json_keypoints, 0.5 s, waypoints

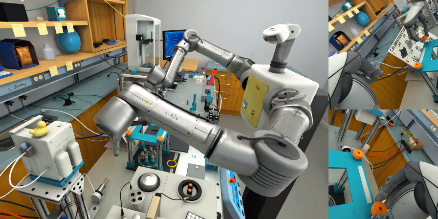R 697 -19 258, 0 0 -100, 82 57 0, 18, tips 16 33 134, 26 68 136, 6 66 135, -11 46 60. L 726 336 350, 13 -23 -96, -50 83 -26, 104, tips 9 10 133, 25 -112 135, 6 -113 135, -11 -113 131. Base. Camera 528 829 731, 4 -89 -46, -100 -6 3
{"right": {"points": [697.3, -18.7, 378.2, 681.4, -29.4, 258.2, 712.4, -7.8, 258.1], "thumb": [15.7, 33.3, 133.9], "index": [26.0, 68.4, 135.9], "middle": [6.3, 66.1, 134.6], "ring": [-10.7, 46.2, 60.4]}, "left": {"points": [710.0, 363.9, 466.2, 695.1, 387.6, 334.2, 756.4, 285.3, 366.8], "thumb": [8.8, 10.0, 133.1], "index": [24.9, -112.4, 134.9], "middle": [6.5, -112.7, 135.3], "ring": [-11.4, -113.2, 131.3]}, "base": [0.0, 0.0, 0.000]}

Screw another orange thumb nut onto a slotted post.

{"right": {"points": [696.5, -19.4, 376.2, 687.7, -25.9, 256.1, 705.9, -12.8, 256.2], "thumb": [16.2, 55.2, 126.5], "index": [24.1, 55.7, 131.7], "middle": [5.9, 57.4, 130.9], "ring": [-10.7, 45.9, 60.6]}, "left": {"points": [710.3, 362.0, 466.9, 694.9, 386.2, 335.0, 756.7, 284.0, 367.0], "thumb": [8.8, 9.9, 133.1], "index": [24.9, -112.5, 134.8], "middle": [6.4, -112.6, 135.3]}, "base": [0.3, 0.0, 0.000]}
